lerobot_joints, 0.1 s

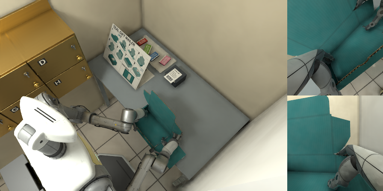R joints -11 8 -22 102 8 -18 39, 540 -119 835, 42 61 -67, 91 -23 36, 89, tips 12 12 135, 23 111 135, 6 124 134, -13 131 125. L joints 11 16 -52 111 -8 -95 48, 455 94 836, -18 18 -97, -98 5 19, 104, tips 9 12 131, 25 -116 133, 8 -116 133, -4 -115 130. Torso joints 855. Base. Camera 184 -332 2146, 29 37 -89, 76 -64 -2
{"right_j1.pos": -10.7, "right_j2.pos": 8.0, "right_j3.pos": -22.3, "right_j4.pos": 101.9, "right_j5.pos": 7.9, "right_j6.pos": -18.0, "right_j7.pos": 39.0, "right_grip.pos": 86, "right_thumb_x.pos": 12.2, "right_thumb_y.pos": 12.3, "right_thumb_z.pos": 135.1, "right_index_x.pos": 23.3, "right_index_y.pos": 111.1, "right_index_z.pos": 135.2, "right_middle_x.pos": 6.4, "right_middle_y.pos": 124.2, "right_middle_z.pos": 133.7, "right_ring_x.pos": -13.4, "right_ring_y.pos": 131.1, "right_ring_z.pos": 124.7, "left_j1.pos": 10.6, "left_j2.pos": 16.2, "left_j3.pos": -51.7, "left_j4.pos": 111.4, "left_j5.pos": -7.5, "left_j6.pos": -94.9, "left_j7.pos": 47.6, "left_grip.pos": 100, "left_thumb_x.pos": 8.6, "left_thumb_y.pos": 11.8, "left_thumb_z.pos": 131.3, "left_index_x.pos": 24.8, "left_index_y.pos": -115.8, "left_index_z.pos": 132.8, "left_middle_x.pos": 8.4, "left_middle_y.pos": -116.3, "left_middle_z.pos": 132.7, "left_ring_x.pos": -3.8, "left_ring_y.pos": -114.8, "left_ring_z.pos": 129.9, "t1.pos": 854.9, "forward.pos": 0.0, "left.pos": 0.0, "turn_left.pos": 0.0}

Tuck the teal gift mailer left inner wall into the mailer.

{"right_j1.pos": -10.7, "right_j2.pos": 8.2, "right_j3.pos": -22.5, "right_j4.pos": 99.6, "right_j5.pos": 7.6, "right_j6.pos": -15.8, "right_j7.pos": 37.6, "right_grip.pos": 100, "right_thumb_x.pos": 8.4, "right_thumb_y.pos": -10.5, "right_thumb_z.pos": 132.0, "right_index_x.pos": 23.6, "right_index_y.pos": 112.5, "right_index_z.pos": 134.7, "right_middle_x.pos": 6.4, "right_middle_y.pos": 123.6, "right_middle_z.pos": 133.7, "right_ring_x.pos": -13.3, "right_ring_y.pos": 131.7, "right_ring_z.pos": 124.9, "left_j1.pos": 10.4, "left_j2.pos": 16.3, "left_j3.pos": -50.7, "left_j4.pos": 111.5, "left_j5.pos": -8.1, "left_j6.pos": -95.9, "left_j7.pos": 48.4, "left_grip.pos": 100, "left_thumb_x.pos": 7.8, "left_thumb_y.pos": 12.9, "left_thumb_z.pos": 130.6, "left_index_x.pos": 24.8, "left_index_y.pos": -116.5, "left_index_z.pos": 132.4, "left_middle_x.pos": 6.5, "left_middle_y.pos": -117.0, "left_middle_z.pos": 132.3, "left_ring_x.pos": -11.3, "left_ring_y.pos": -115.3, "left_ring_z.pos": 129.4, "t1.pos": 854.2, "forward.pos": 0.1, "left.pos": -0.1, "turn_left.pos": 0.0}
